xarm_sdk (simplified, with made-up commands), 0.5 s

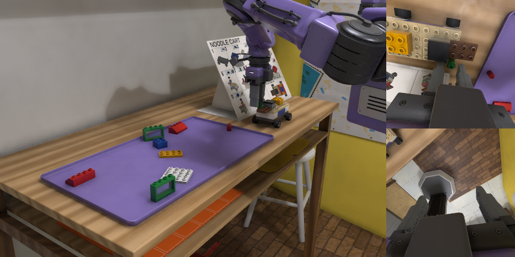R 401 -257 303, 0 0 -100, 0 -100 0, 94. L 562 64 79, 0 0 -100, -41 91 0, 26. Camera -408 861 424, 82 -47 -34, -49 -87 0
right.set_servo_cartesian([401.2, -257.1, 302.7, -179.9, -0.1, 0.1])
right.set_gripper_position(850)
left.set_servo_cartesian([562.3, 63.7, 79.2, -179.8, -0.1, -156.1])
left.set_gripper_position(236)

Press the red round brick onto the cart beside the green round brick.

right.set_servo_cartesian([401.3, -257.1, 302.7, -179.9, -0.1, 0.1])
left.set_servo_cartesian([561.2, 68.6, 107.5, -179.9, 0.1, -156.1])
